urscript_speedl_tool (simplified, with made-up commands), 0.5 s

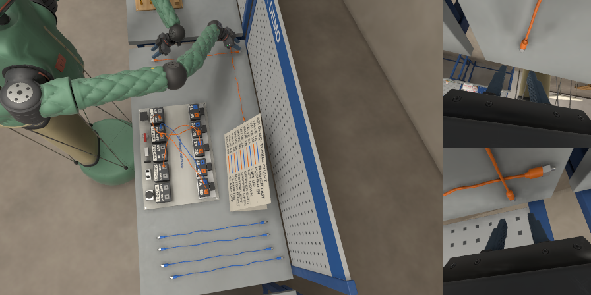R 182 1380 1115, 70 70 10, -14 1 99, 40. L -311 1371 1029, -70 71 -10, 16 2 -99, 40. Base. Camera 2295, 6 95 32, 100 -6 0

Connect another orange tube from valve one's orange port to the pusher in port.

right: speedl(in_tool([0.001, -0.005, 0.000, 0.00, 0.00, 0.00]), a=5)
right: rq_move(162)
left: speedl(in_tool([0.003, 0.005, -0.003, 0.00, 0.00, 0.00]), a=5)
left: rq_move(162)
set_base([0.000, 0.000, 0.000])
